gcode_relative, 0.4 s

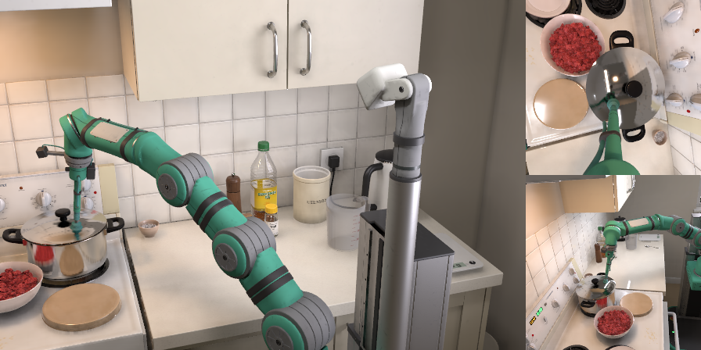R 468 -647 152, 12 -18 -98, -1 -98 18, 0. Camera 459 1036 952, -28 -88 -37, -95 30 0

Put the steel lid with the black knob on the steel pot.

G91 G1 X1.4 Y-1.9 Z-2.8 A0.0 B0.0 C0.0 S40.0
